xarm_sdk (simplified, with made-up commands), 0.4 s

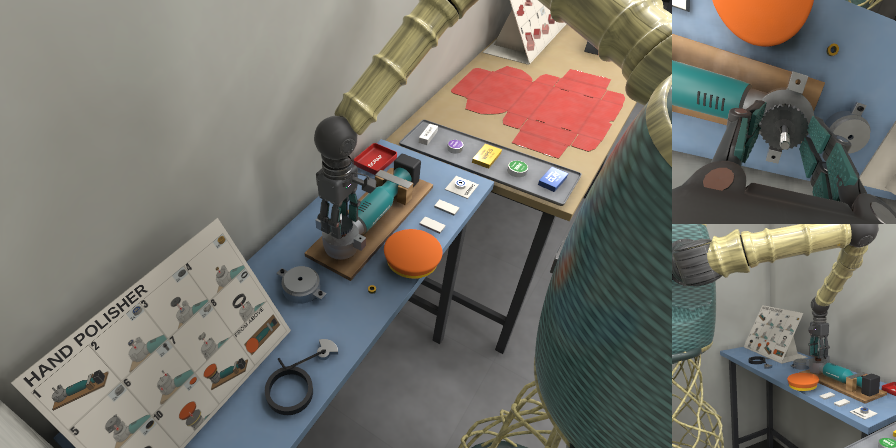R 673 -124 115, -1 1 -100, 0 100 1, 57. Base. Camera 162 527 929, 44 -55 -71, -80 -59 -4
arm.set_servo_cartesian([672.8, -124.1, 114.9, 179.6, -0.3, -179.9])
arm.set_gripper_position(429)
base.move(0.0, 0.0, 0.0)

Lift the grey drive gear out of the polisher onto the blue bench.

arm.set_servo_cartesian([672.2, -123.8, 117.6, 179.7, -0.3, -179.9])
arm.set_gripper_position(355)
